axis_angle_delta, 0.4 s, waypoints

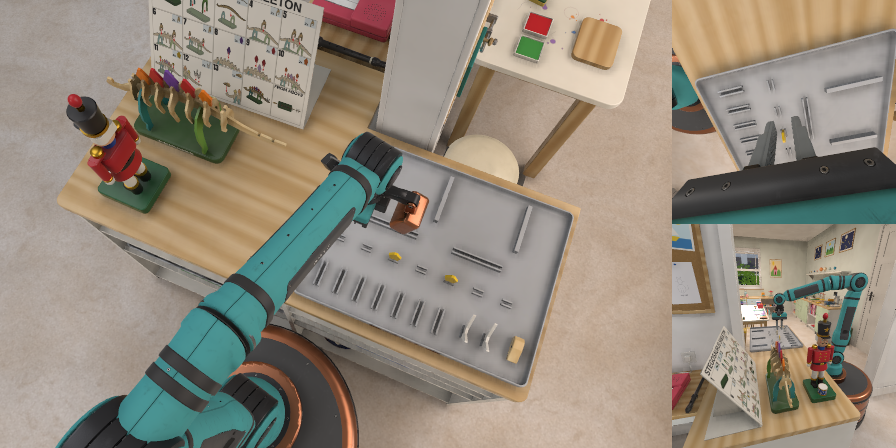R 520 -95 148, 0 1 -100, 100 1 0, 22. Base. Camera 135 -189 1146, 32 13 -94, 39 -92 1

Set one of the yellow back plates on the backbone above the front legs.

position: -2.0 -8.8 -3.5; rotation: -0.95 -0.05 -0.29 0.5
